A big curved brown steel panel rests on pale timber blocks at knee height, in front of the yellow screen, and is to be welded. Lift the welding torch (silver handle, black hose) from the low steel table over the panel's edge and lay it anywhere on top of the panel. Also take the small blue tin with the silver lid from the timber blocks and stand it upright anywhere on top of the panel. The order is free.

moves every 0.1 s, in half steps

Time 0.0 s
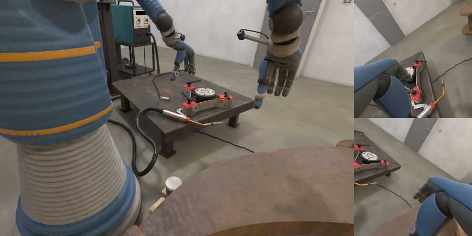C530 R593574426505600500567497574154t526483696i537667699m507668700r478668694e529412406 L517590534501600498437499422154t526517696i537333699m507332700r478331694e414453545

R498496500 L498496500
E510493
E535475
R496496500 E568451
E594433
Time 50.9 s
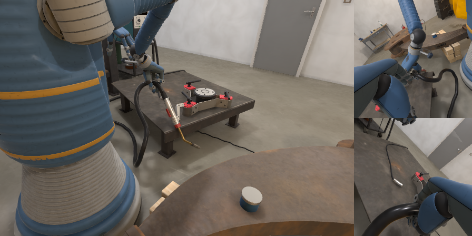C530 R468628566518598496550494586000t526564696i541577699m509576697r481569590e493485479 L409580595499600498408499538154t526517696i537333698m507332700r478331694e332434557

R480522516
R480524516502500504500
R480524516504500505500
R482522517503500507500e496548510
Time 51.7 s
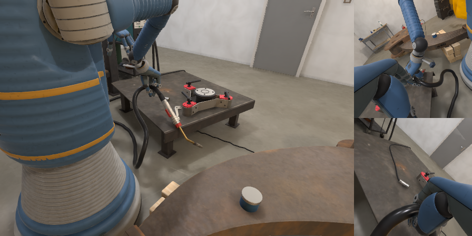C530 R461638572514599497551496586000t526564696i541577699m509576697r481569590e490496482 L409580595499600498408500538154t526517696i537333698m507332700r478331694e332434557

R483520515503500507500
R485516512
R489512510
hold
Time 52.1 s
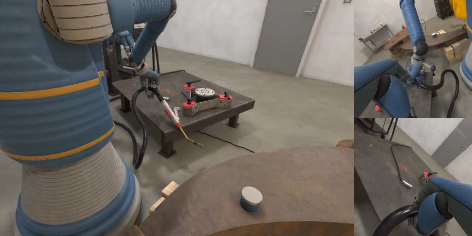C530 R459642575512599497550497586000t526564696i541577699m509576697r481569590e488501483 L409580595499600498408499538154t526517696i537333698m507332700r478331694e332434557

hold
hold
hold
R501492498501502503500
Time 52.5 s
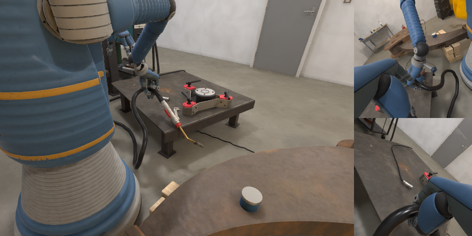C530 R458643575512599498550496586000t526564696i541577699m509576697r481569590e487501484 L409580594499600498408500538154t526517696i537333698m507332700r478331694e332434557

hold
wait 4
R500494500501500503500
hold
hold
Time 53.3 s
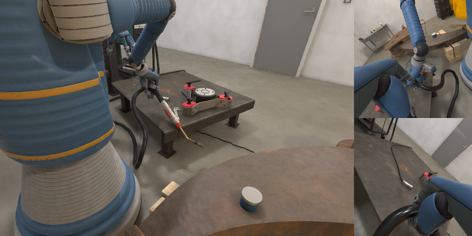C530 R458643575512599498551496586000t526564696i541577699m509576697r481569590e488502484 L409580595499600498408500538154t526517696i537333698m507332700r478331694e332434557

R498492499
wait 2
R496498502e507520497
R494504506501500503500e512536496
R491512511502500504500e515556495
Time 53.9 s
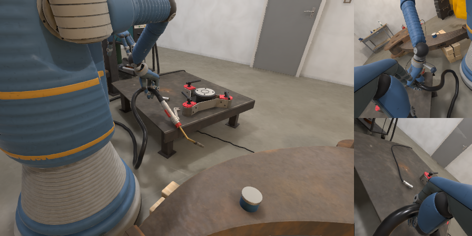C530 R458644576511599498551496586000t526564696i541577699m509576697r481569590e488503483 L409580594499600498408499538154t526517696i537333698m507332700r478331694e332433557

R489518514503500507500
R489522517
R488524516503502507500
R487526518505502508500
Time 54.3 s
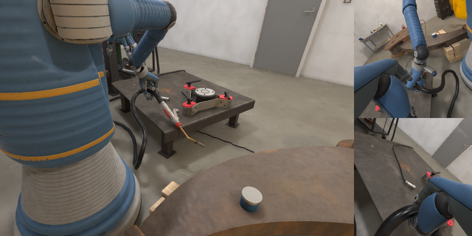C530 R456648579510599498551497586000t526564696i541578699m509576697r482569589e488511484 L409580595499600498408500538154t526517696i537333698m507332700r478331694e332434557

R485528516
R487528518505500508500
R486528515505500508500
R488528516506500509500
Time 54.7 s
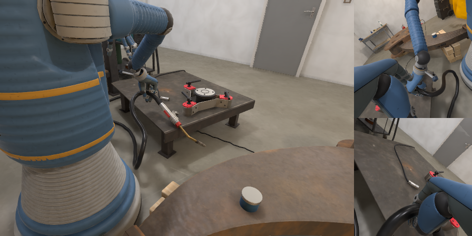C530 R454654582509600499551497586000t526564696i541578699m509576697r482569590e485517485 L409580595499600498408499538154t526517696i537333698m507332700r478331694e332434557

R489528517505500510500e504562490
R490528520507500511500e511576486
R492530521508500514500e512574484
R493530519509498515500e502562489
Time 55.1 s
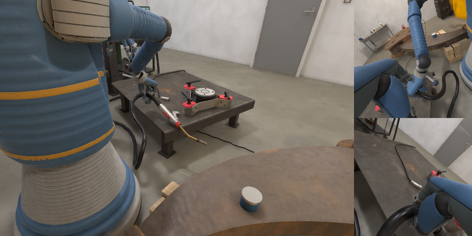C530 R452659585507600500551496586000t526564696i541578699m509576697r482569589e484526484 L409580594499600498408499538154t526517696i537333698m507332700r478331694e332434557

R494530520e495552492
R494530520506496516500e493550493
R494530520e493554493
R494530520508496517500e493554493
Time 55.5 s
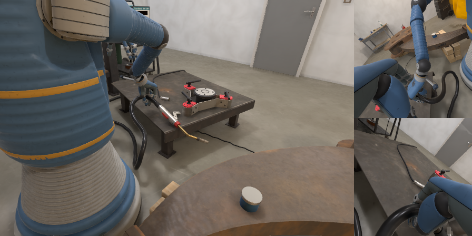C530 R451665589506600500550497587000t527565696i541579699m509576697r482568588e480532483 L409580594499600498408499538154t526517696i537333698m507332700r478331694e332433557

R496530521e494554491
R496530521510496518500e494554491
R494532520510496518500e492556490
R496532521510496518500e490556489
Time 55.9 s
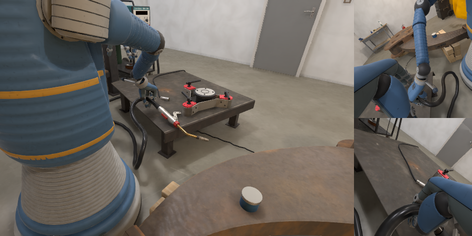C530 R451670592504600501549497587000t527565695i541580700m509576697r482568587e476538483 L409580594499600498408499538154t526517696i537333698m507332700r478331694e332434557

R496532521510496518500e489558488
R497528517509496520500e492554486
R496522514e500546486
Re510534488
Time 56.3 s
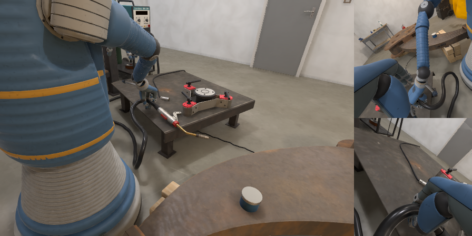C530 R451675595503600501548497588000t527566695i542581700m509576697r482568587e471544482 L409580595499600498408500538154t526517696i537333698m507332700r478331694e332433557

R495506504510496518500
hold
hold
hold
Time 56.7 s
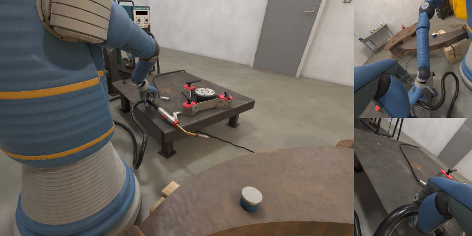C530 R451676596504600503548495588000t527566695i542582700m509576697r482567586e471545482 L409580594499600498408500538154t526517696i537333698m507332700r478331694e332434557

hold
R494504498504496517500t502520492i496487495m500493495r499501505
Rt500498499i500506499m501513501r499499510
Rt499472503i501525501m502528503r499501514
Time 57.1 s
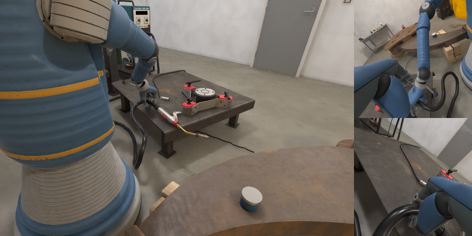C530 R450676596504600503547496588000t527564695i543590701m510582697r482565590e470546482 L409580595499600498408499538154t526517696i537333698m507332700r478331694e332434557

R497500498t499463503i501532499m501534503r499498517
Rt500466502i499528499m501523501r500499513
Rt500479499i499515499m500517500
R503494495r500500503
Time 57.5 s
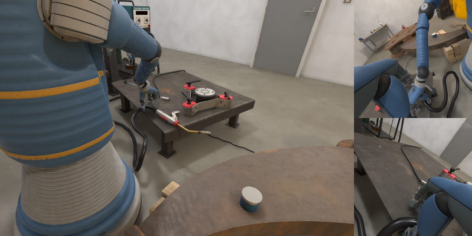C530 R450677596498600505547497588068t526524698i542619700m511615700r482565606e473546481 L409580595499600498408500538154t526517696i537333698m507332700r478331694e332434557

Rt500496499
R500496496t500505500
Rt500508501
Rt500509501
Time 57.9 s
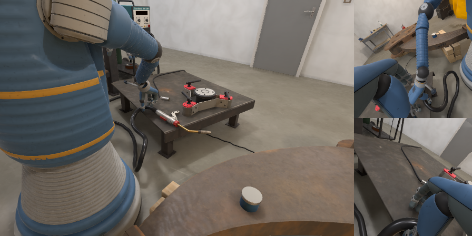C530 R449677596497600505546497589069t526524698i542619700m511619700r482565607e474546481 L409580594499600498408499538154t526517696i537333698m507332700r478331694e332434557

Rt500510500
Rt501510500
Rt501510500
R504490498
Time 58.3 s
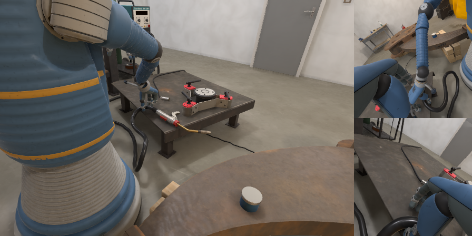C530 R449677596496600505546498589064t526529698i542619700m511619700r482565607e474546481 L409580594499600498408500538154t526517696i537333698m507332700r478331694e332434557

R505480496501502498500t501508499
R508466495501504498500
R509450494t501506499
R508438491500506500500
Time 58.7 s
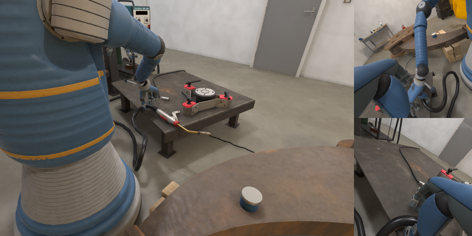C530 R450672596497600506548496588059t526534698i542619700m511619700r482565607e477542481 L409580595499600498408500538154t526517696i537333698m507332700r478331694e332434557

R509432486499506502500i500499500
R513434482499508502500t501500500
R517438477497510501500t500496500
R519440474497512501500t500495500
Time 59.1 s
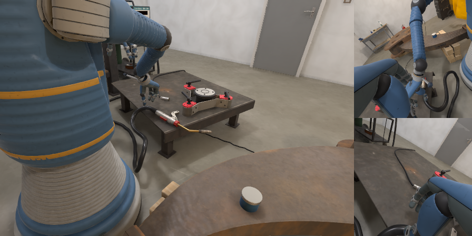C530 R452662593497600507552495585059t527534698i542618700m511619700r482565607e484532482 L409580594499600498408500538154t526517696i537333698m507332700r478331694e332434557

R523440472496512502500
R519446474498510503500e536466492
R517454477496508502500
R511468483497506501500
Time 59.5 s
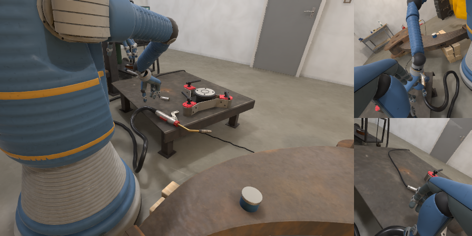C530 R455653590496600508558496582061t527531698i542618700m511619700r482565607e491524481 L409580594499600498408500538154t526517696i537333698m507332700r478331694e332434557

hold
hold
hold
hold
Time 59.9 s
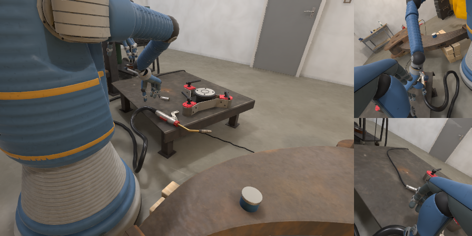C530 R456652589496600507559497581061t527531698i542618700m511619700r482565607e492523481 L409580595499600498408500538154t526517696i537333698m507332700r478331694e332434557

Rt500498501i500503501m500501500
Rt499488502i499515503m500508501r500498507
Rt499472503i498528503m499524502r499504541
Rt501465500i496540498m497529502r497535576
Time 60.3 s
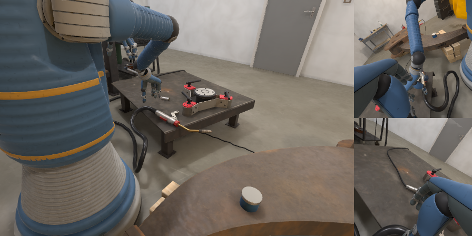C530 R456652589496600506559497581101t526511701i540641703m510635702r481563635e492523481 L409580594499600498408500538154t526517696i537333698m507332700r478331694e332434557

Rt501466497i496528497m496533500r495588575
Rt501478496i497516497m497527498r497589543
Rt500488497i499507498m499518497r500558510
Rm500508498r501524498
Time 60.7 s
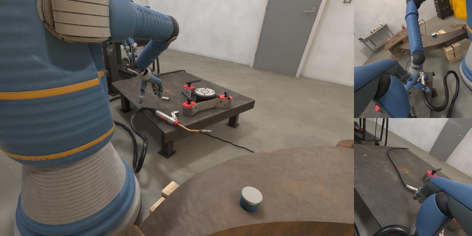C530 R456652589496600506558497581154t527483696i537664699m507667700r478657696e492523481 L409580594499600498408500538154t526517696i537333698m507332700r478331694e332434557

Rr501514498
hold
Rr500505499
hold
R503496495t500514502i500494500m500492500r500493500
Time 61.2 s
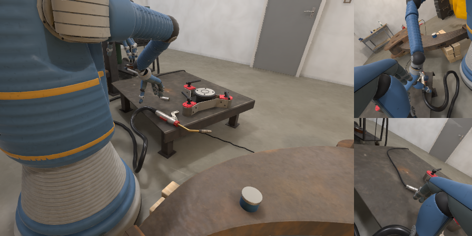C530 R456652589496600506558497581154t527482696i537664699m507668700r478668694e492523481 L409580594499600498408500538154t526517696i537333698m507332700r478331694e332434557

R509498489502502501500t500519502i500489500m500488500r500488500
R517498480502504501500i500488500m500488500r500488500
R525500471501506503500t499512500i500489500m500488500r500488500
R531502465501506503500t499511500i500488500m500488500r500488500
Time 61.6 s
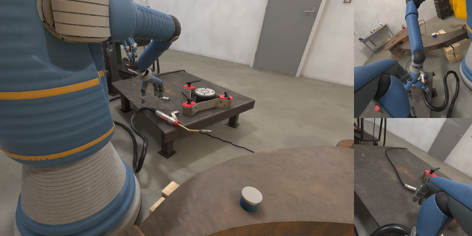C530 R458652587496600507560496580124t527502698i537651700m507654700r478654694e494522480 L409580594499600498408500538154t526517696i537333698m507332700r478331694e332434557

R536502461501506503500t499513500i500488500m500488500r500488500
R535504460501506503500t500512500i500489500m500488500r500488500
R536502461501506503500t500510500i500488500m500488500r500488500
R535502460501506503500t500508500i500488500m500488500r500488500
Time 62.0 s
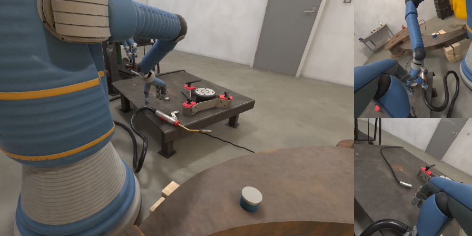C530 R463653581495599509563496578093t526517698i537635700m507638700r478638694e501521476 L409580594499600498408500538154t526517696i537333698m507332700r478331694e332434557

R537502460499506502500t500508500i500488500m500488500r500488500e532504480
R536502459499506502500t500508500i500488500m500488500r500488500e533508478
R537502460499508502500t500508500i500495500m500488500r500489500
R535504460501508503500t500507500i500495500m500495500r500495500
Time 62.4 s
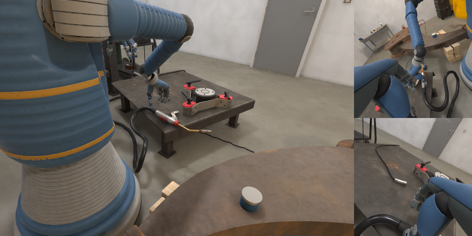C530 R469654575494599510566496575069t526527698i537621700m507622700r478622694e508521472 L409580594499600498408500538154t526517696i537333698m507332700r478331694e332434557

R536504461t500502500m500496500r500496500
R535506463501506503500t500503500
R531512465t501503499i500497499m500497499
R526520469499504502500t500502500i500499500m500499500
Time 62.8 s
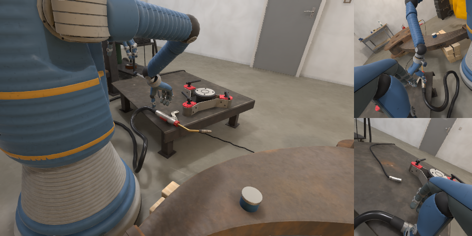C530 R475655569493599511569497573061t526531698i537618700m507618699r478619694e513521468 L409580594499600498408500538154t526517696i537333698m507332700r478331694e332434557

R523528472
R519532477
R516528482
R510520488
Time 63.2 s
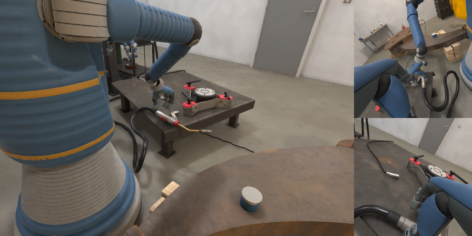C530 R479661565493599510569497572060t526532698i536618700m507618700r478619694e515524466 L409580595499600498408500538154t526517696i537333698m507332700r478331694e332434557

R504510493
hold
hold
hold
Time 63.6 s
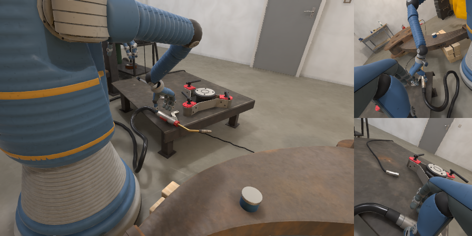C530 R479662564493599510569497572060t526532698i536618700m507618700r478619694e515525466 L409580594499600498408500538154t526517696i537333698m507332700r478331694e332434557

hold
R501504498
R501512498
R501524498e490534501
R501532498
